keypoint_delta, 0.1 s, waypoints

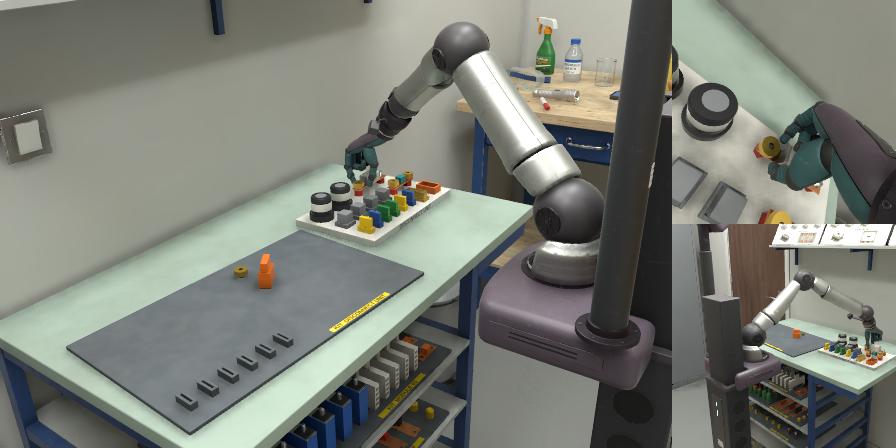R 39 603 1581, 0 100 0, -85 0 53, 17, tips 16 24 125, 15 70 126, 6 44 74, -10 40 66, -21 40 59. Base. Camera 654, -2 41 91, 100 4 0

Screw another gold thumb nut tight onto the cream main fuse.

R482500491498501505504501498t500500500i501500500m500500500r500500500l500500500
